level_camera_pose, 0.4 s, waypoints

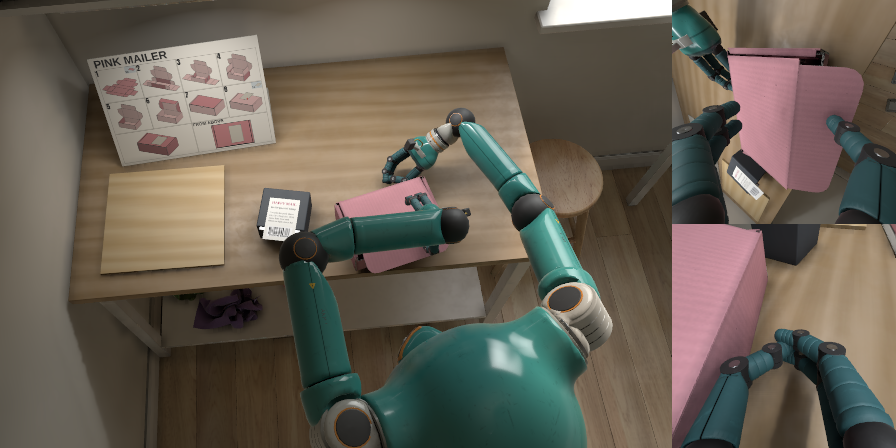R 97 1455 832, -74 57 -35, -42 0 91, 0, tips 0 2 141, 12 -2 143, -12 -1 143. L 160 1353 654, -15 88 45, 28 47 -84, 96, tips 0 57 145, 12 -56 147, -12 -56 147. Base. Camera 2286, -2 90 44, 100 3 0
R524864458426557465458500591000t500500500i500500500m500500500 L540838413485588545528547416096t500500500i500500500m500500500 B500500500

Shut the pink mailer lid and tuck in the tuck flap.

R524864458426558465458500591000t500521485i500482489m500481488 L539844416485588545528547416096t500500501
